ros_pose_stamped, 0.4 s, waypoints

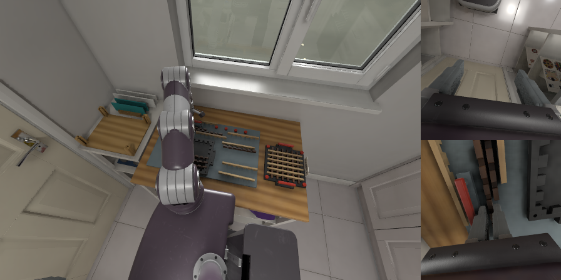R 182 -646 47, 0 0 -100, 3 100 0, 13. L 383 157 204, 0 0 -100, 0 100 0, 94. Base. Head -80 58. Camera -45 -71 842, 9 -52 -85, -98 -18 0
right_pose: {position: {x: 0.1821, y: -0.6462, z: 0.0472}, orientation: {x: -0.015, y: -1.000, z: 0.001, w: 0.002}}
right_gripper: {position: 0.0132}
left_pose: {position: {x: 0.3834, y: 0.1565, z: 0.2043}, orientation: {x: 0.000, y: -1.000, z: -0.001, w: 0.001}}
left_gripper: {position: 0.0940}
base: {forward: 0.0000, left: 0.0000, turn_left: 0.000}
head: {pan: -1.394, tilt: 1.010}

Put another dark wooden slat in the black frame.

right_pose: {position: {x: 0.1821, y: -0.6462, z: 0.0352}, orientation: {x: -0.017, y: -1.000, z: 0.001, w: -0.005}}
left_pose: {position: {x: 0.3825, y: 0.1570, z: 0.2046}, orientation: {x: 0.000, y: -1.000, z: 0.000, w: 0.001}}
